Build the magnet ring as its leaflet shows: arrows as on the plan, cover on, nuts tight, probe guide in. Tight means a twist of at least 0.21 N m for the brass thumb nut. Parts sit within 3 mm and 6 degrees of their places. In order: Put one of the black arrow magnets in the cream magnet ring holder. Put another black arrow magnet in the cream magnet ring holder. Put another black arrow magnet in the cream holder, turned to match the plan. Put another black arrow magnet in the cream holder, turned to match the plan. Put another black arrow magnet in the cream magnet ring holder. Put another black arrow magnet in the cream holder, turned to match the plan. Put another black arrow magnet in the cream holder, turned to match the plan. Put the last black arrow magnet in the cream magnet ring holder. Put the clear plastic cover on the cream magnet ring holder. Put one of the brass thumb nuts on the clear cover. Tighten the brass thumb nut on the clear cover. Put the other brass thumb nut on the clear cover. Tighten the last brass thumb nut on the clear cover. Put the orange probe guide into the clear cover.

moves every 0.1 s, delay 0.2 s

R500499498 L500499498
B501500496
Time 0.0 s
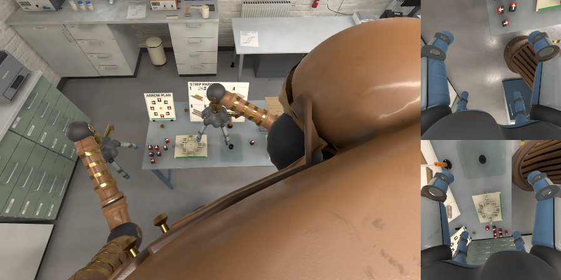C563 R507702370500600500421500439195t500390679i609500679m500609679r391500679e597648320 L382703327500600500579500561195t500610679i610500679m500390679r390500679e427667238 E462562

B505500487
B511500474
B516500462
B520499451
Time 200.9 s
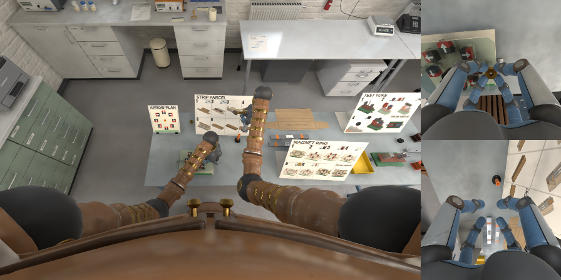C563 R559718383499600500570501571045t500468679i532500679m500533679r468500679e539667282 L500760348500600500578500563025t500522678i522499679m499478678r478502679e447673259 E500563

L500500499500531500500
L500500499500531500500
L500500499500532500500
L500501499500532500500i488503494m503512494r512495494
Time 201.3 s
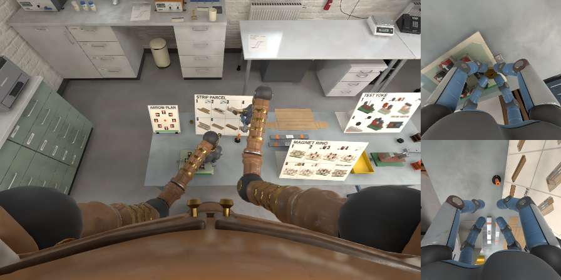C563 R559718383499600500570501571045t500468679i532500679m500533679r468500679e539667282 L500760348500600500598500522024t500522678i522499679m499478678r478502678e447673260 E500563

L500500499500531500500
L500500499500531500500
L500500499500531500500
L500500499500531500500
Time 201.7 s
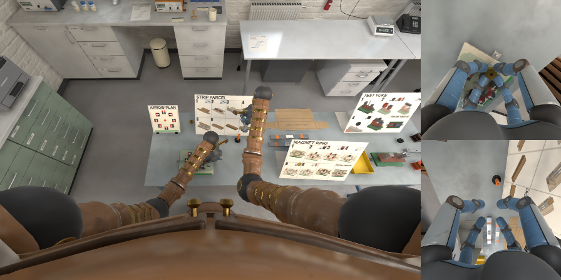C563 R559718383499600500570501571045t500468679i532500679m500533679r468500679e539667282 L500760348500600500594500467024t500522678i522499678m499478678r478500678e447673260 E500563

L500500499500532500500
L500500499500532500500
L500500499500531500500
L500500499500531500500i488504494m504512494
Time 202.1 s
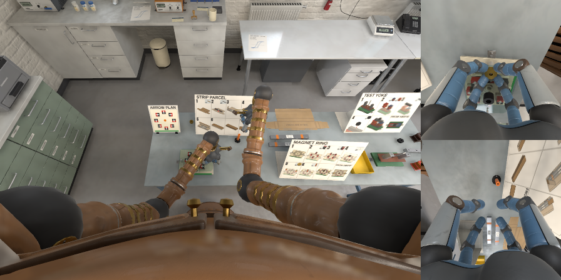C563 R559718383499600500570501571045t500468679i532500679m500533679r468500679e539666282 L501760348500600500572500431024t500522678i522499678m499478678r478500678e447673260 E500563

L500500499500531500500
L500500498500531500500
L500500498500532500500
L500500499500532500500
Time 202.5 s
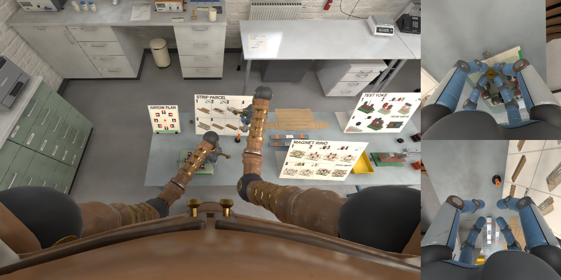C563 R559718383499600500570501571045t500468679i532500679m500533679r468500679e539666282 L501760348500600500525500403024t500522678i522500679m500478678r478499678e447673260 E500563

L500500499500531500500i488503494r511498495
L500500498500531500500
L500500498500531500500
L500500499500531500500
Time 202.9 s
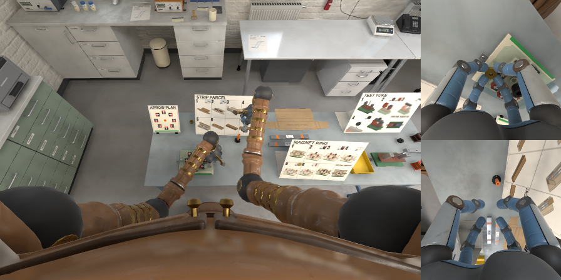C563 R559718383499600500570501571045t500468679i532500679m500533679r468500679e539667282 L501760348500600500482500402024t500522678i522500679m500479678r478499678e447673260 E500563

L500500499500532500500
L500500498500532500500
L500500498500531500500
L500500499500531500500i488502494r511499494
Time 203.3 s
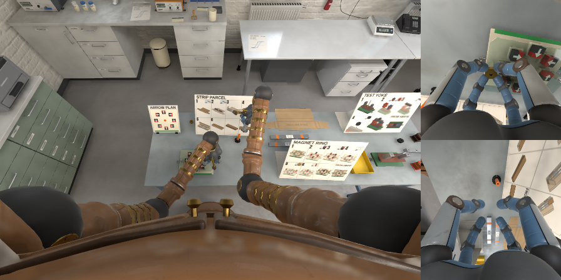C563 R559718383499600500570501571045t500468679i532500679m500533679r468500679e539667282 L500760348500600500433501426024t500522678i522500678m500479678r478499678e446673260 E500563

L500500499500531500500
L499500498500531500500
L499500498500531500500
L499500499500532501500
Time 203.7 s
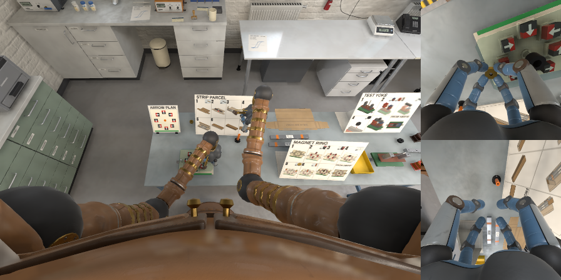C563 R559718383499600500570501571045t500468679i532500679m500533679r468500679e539667282 L500761348501600500408501460024t500522678i522500678m500479678r479500678e446673260 E500563

L499500499500532501500
L499500498501531500500
L499500498501531500500
L499500499500531500500
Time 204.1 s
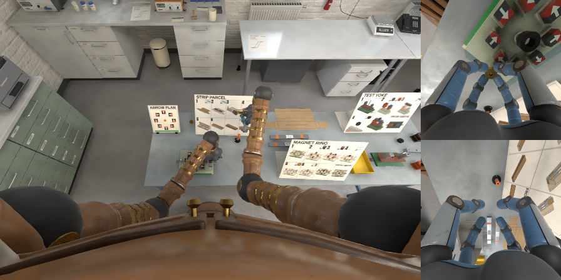C563 R559718383499600500570501571045t500468679i532500679m500533679r468500679e539667282 L500761348500600500401500514024t500522678i522500678m500479678r479500678e446673260 E500563

L499500499500531500500
L499500499500531500500
L499500499500531500500
L499500499500532500500
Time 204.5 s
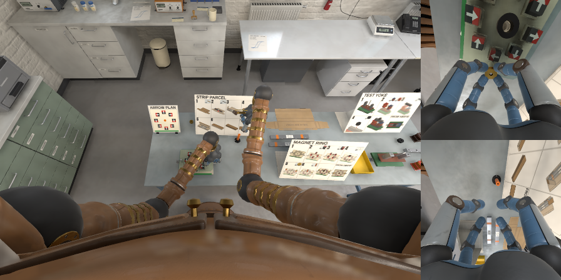C563 R559718383499600500570501571045t500468679i532500679m500533679r468500679e539667282 L500761348500600500416500554024t500522678i522500678m501479678r478500678e446673260 E500563

L499500499500532500500
L499500499500531500500
L499500499501531500500m502511495r511500495
L499500499501531500500
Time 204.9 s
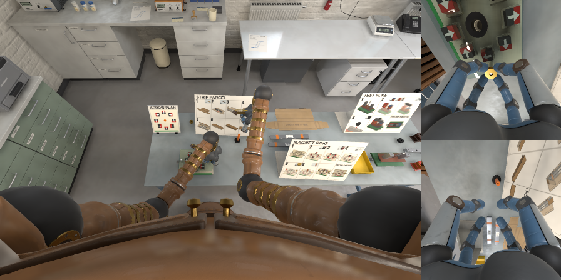C563 R559718383499600500570501571045t500468679i532500679m500533679r468500679e539666282 L500761348500600500451500587024t500522678i522500678m501479678r479500678e446673260 E500563

L499500499500531500500
L500500499500532500500
L500499499500529500500
L499500499500524500500
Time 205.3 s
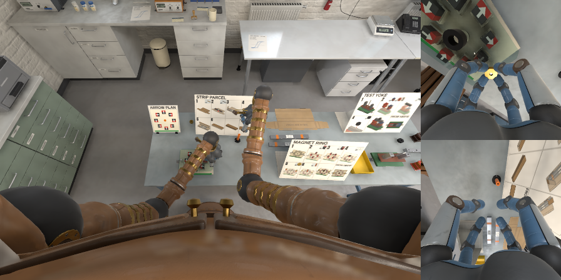C563 R559718383499600500570501571045t500468679i532500679m500533679r468500679e539666282 L500761348500600500504500600024t500522678i522500678m500479678r479501678e446673260 E500563

L500500500500517500500
hold
hold
Lt500495498i490502495m502508496r508499496
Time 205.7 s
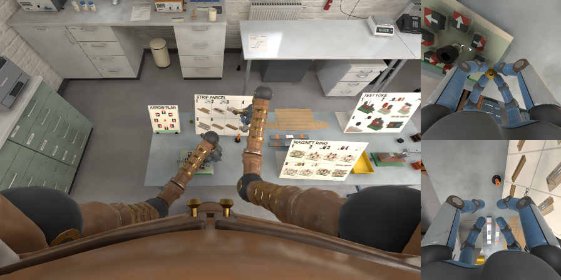C563 R559718383499600500570501571045t500468679i532500679m500533679r468500679e539666282 L500761348500600500530500595024t500522678i522500678m500479678r479501678e446673260 E500563

Lt500498499i496501498m501503498r503500498
Lt500501500i501500500m500499500r499500500
Lt500501500i501500500m500499500r499500500
Lt500502500i502500500m500499500r498500500
Lt500503500i502500500m500498500r498500500
Lt500505500i506500500m500494500r494500500
Lt500505500i508501500m500491500r494500500
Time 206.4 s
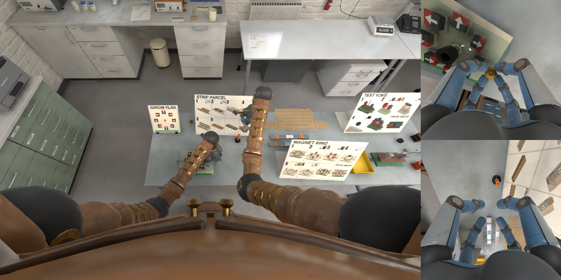C563 R559718383499600500570501571045t500468679i532500679m500533679r468500679e539666282 L500761349500600500529500596029t500525678i524500678m500477679r476500679e446673261 E500563

Li508501500m500491500r495500500
Lt500502501i507500501
Li502500501m500499501
L499498498500494500500i501500500m500499500
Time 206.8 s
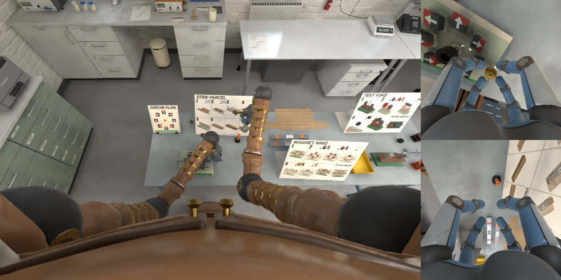C563 R559718383499600500570501571045t500468679i532500679m500533679r468500679e539667282 L500761348500600500529500596041t500529678i531500678m500469678r470500678e446673260 E500563

L499497498500486500500t500498499i495500498m500505498r505500498
L500497499500473500500t500501500i498500500m500502500r499500500
L500499499500461500500
L499499499500455500500m500499501
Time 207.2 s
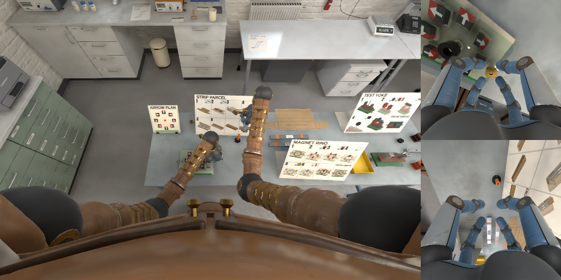C563 R559718383499600500570501571045t500468679i532500679m500533679r468500679e539667282 L500760348500600500514500599040t500529678i530500678m500470678r472500678e446673260 E500563

L499499499500453500500
L500499500500453500500
L500500499500454500500
L500500499500454500500
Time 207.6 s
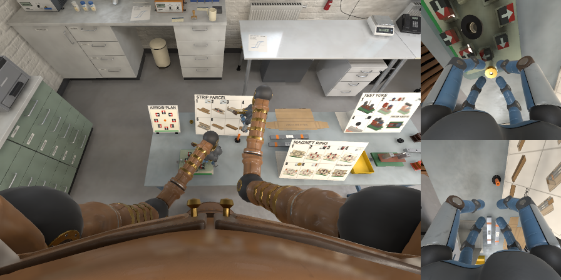C563 R559718383499600500570501571045t500468679i532500679m500533679r468500679e539667282 L500760348500600500447500585042t500531679i531500679m500469679r469500678e446673260 E500563

L500499499500454500500
L500499499500454500500
L499499499500454500500
L499499499500454500500
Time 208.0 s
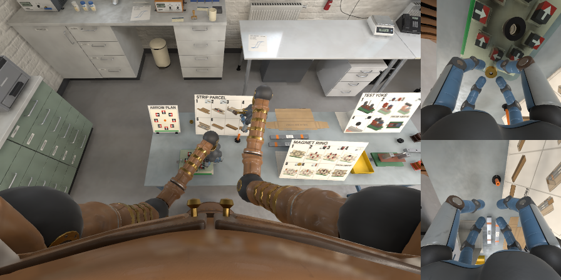C563 R559718383499600500570501571045t500468679i532500679m500533679r468500679e539667282 L500760348500600500404500528042t500531679i531500679m500469679r469500678e446673260 E500563

L500500499500453500500
L500500499500453500500
L500499499500454500500
L500499499500454500500
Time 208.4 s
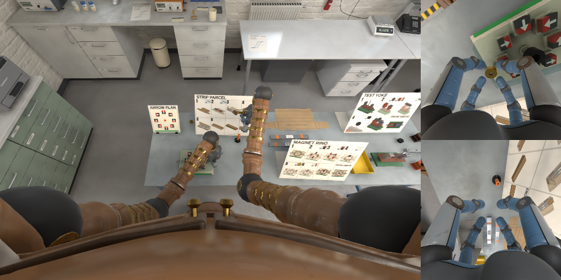C563 R559718383499600500570501571045t500468679i532500679m500533679r468500679e539667282 L500760348500600500410500457042t500531679i531500679m500469679r469500678e446673260 E500563

L499500499500454500500
L499500499500454500500
L500499499500454500500
L500499500500454500500
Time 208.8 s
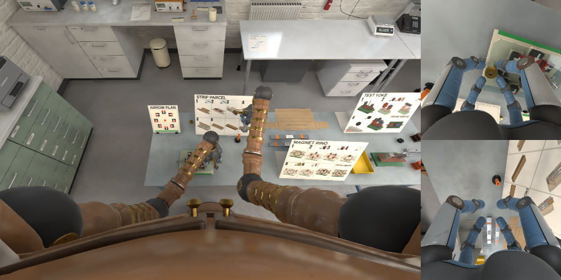C563 R559718383499600500570501571045t500468679i532500679m500533679r468500679e539667282 L500760348500600500469500405042t500531679i531500679m500469679r469500678e446673260 E500563

L499499499500454499500
L499499499501454499500
L500500499500453500500
L500500499500453500500
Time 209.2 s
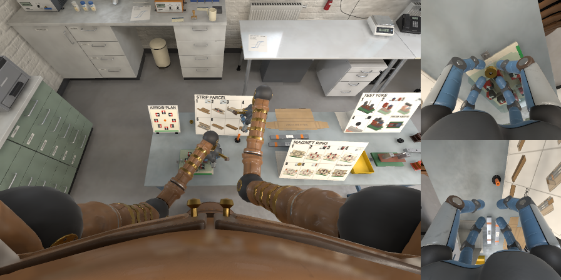C563 R559718383499600500570501571045t500468679i532500679m500533679r468500679e539667282 L500760348500600500531500405042t500531679i531500679m500469679r469500678e446673260 E500563

L500499499500454500500
L499499499500454500500
L499499499500454500500
L500499499500454500500
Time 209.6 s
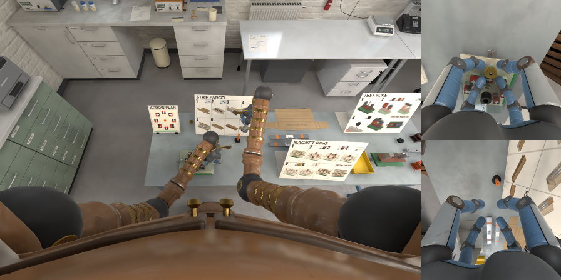C563 R559718383499600500570501571045t500468679i532500679m500533679r468500679e539667282 L500760348500600500590500457042t500531679i531500679m500469679r469500678e447673260 E500563

L500499499500454500500
L500500499500454500500
L500500498501454500500
L499499499501453500500
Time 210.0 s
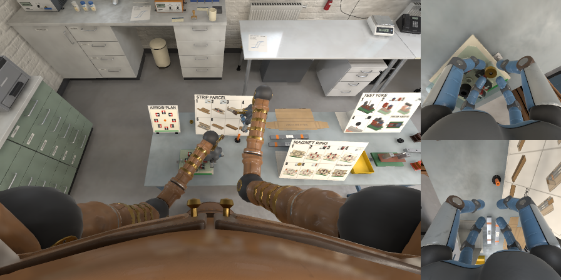C563 R559718383499600500570501571045t500468679i532500679m500533679r468500679e539667282 L500760349500600499598500519042t500531679i531500679m500469679r469500678e447673260 E500563

L499499499500462500500
L500499499500482500500
L500500499500496500500
hold
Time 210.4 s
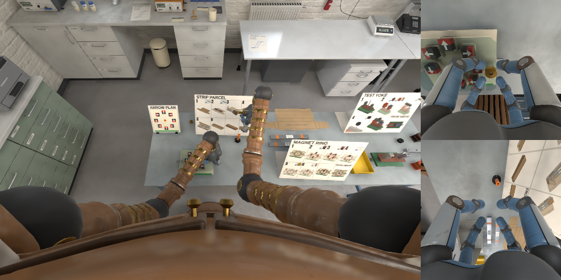C563 R559718383499600500570501571045t500468679i532500679m500533679r468500679e539667282 L500760348500600500570500572042t500531679i531500679m500469679r469500678e447673260 E500563

Lt500495500i495500500m500505500r504500500
hold
Lt500495500i495500500m500505500r504500500
Lt500495500i495500500m500505500r504500500
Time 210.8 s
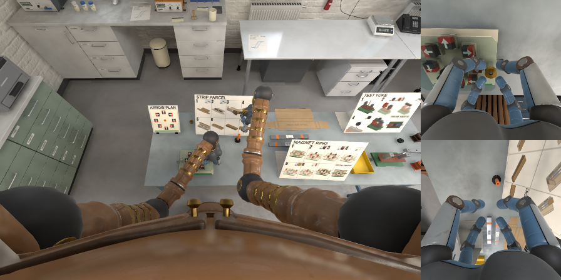C563 R559718383499600500570501571045t500468679i532500679m500533679r468500679e539667282 L500760348500600500569500572038t500528679i529500679m500471679r471500679e447673260 E500563

Lt500495500i495500500m500505500r504500500
Lt500495500i495500500m500505500r504500500
Lt500501500i499500500m500501500r505500500
Lt500501499r505500500
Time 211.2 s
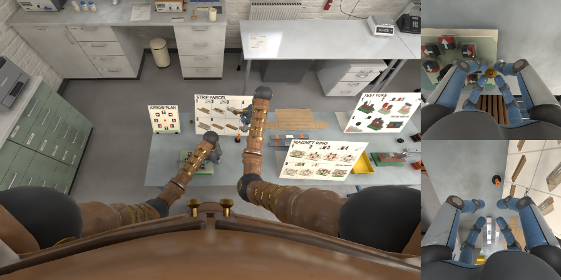C563 R559718383499600500570501571045t500468679i532500679m500533679r468500679e539667282 L500760348500600500569500572027t500523679i523500679m500476679r475500679e447673260 E500563

Lt500496498i495500498m500505498r502500499
Lt500492497i490500496m500509496r506499496
Lt500491497i489500495m500511495r508499495
hold
Lt500493497r508500496
L499499498500504500500
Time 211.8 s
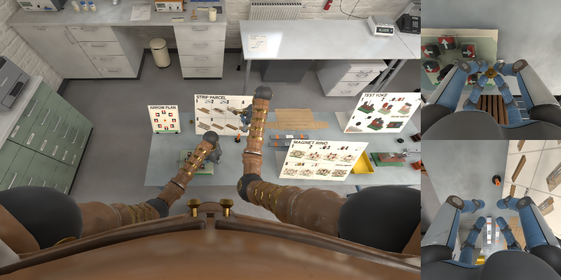C563 R559718383499600500570501571045t500468679i532500679m500533679r468500679e539667282 L500760349500600500569500572025t500522679i522500679m500478679r478500678e447673260 E500563

L499499498500512500500
L500500499500519500500
L500500499500525500500t500492496i488499494m500511494r509500495
L499500499500528500500t500491496i487499494m500513494r510500495
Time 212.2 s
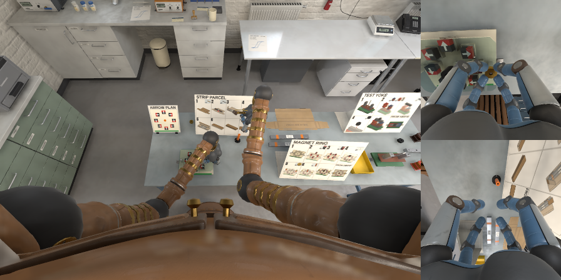C563 R559718383499600500570501571045t500468679i532500679m500533679r468500679e539667282 L500760348500600500578500563024t500522679i522500679m500478679r478500678e447673259 E500563

L499500499500528500500t500491495i487500493m500513493
L500500499500528500500
L500500498500528500500
L499500498500528500500
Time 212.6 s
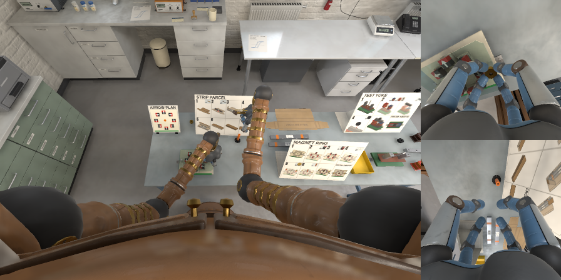C563 R559718383499600500570501571045t500468679i532500679m500533679r468500679e539667282 L500760349500600500595500531024t500522679i522500679m500478679r478500678e447673260 E500563

L499500499500528500500
L499500499500528500500
L500500499500528500500
L500500499500528500500
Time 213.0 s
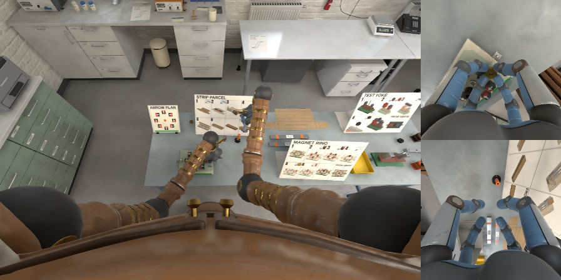C563 R559718383499600500570501571045t500468679i532500679m500533679r468500679e539667282 L500760348500600500599500487024t500522679i521500679m500478679r478500678e447673260 E500563

L499500499500528500500
L499500499500528500500
L499500499500528500500
L499500499500528500500
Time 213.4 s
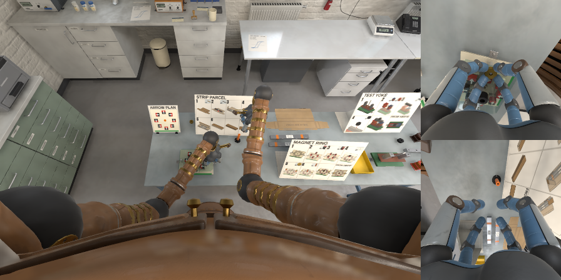C563 R559718383499600500570501571045t500468679i532500679m500533679r468500679e539667282 L501760348500600500581500442024t500521679i521500679m500478679r478500678e446673260 E500563

L499500499500528500500
L499500499500528500500
L499500499500528500500t500491496i487499494m499513494
L499500499500528500500
